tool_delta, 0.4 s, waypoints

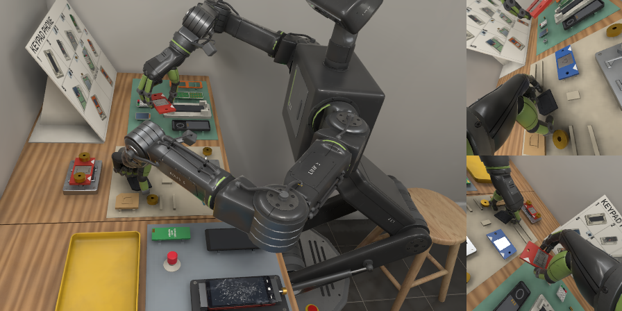R -131 535 924, -1 100 0, -85 -1 -52, 41, tips 16 19 125, 24 74 126, 6 75 125, -10 43 56, -22 42 51. L -151 651 723, 0 100 0, 48 0 -88, 38, tips 15 -10 114, 15 -83 115, 7 -44 74, -10 -40 66, -21 -39 59. Camera 656, 7 60 80, 99 -12 0

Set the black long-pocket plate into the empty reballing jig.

R500500500500500500485t501522495i499488498m500489497r500499500l500500500 L500500503500500500493t501495493i501505492m500500500r500500500l500500499
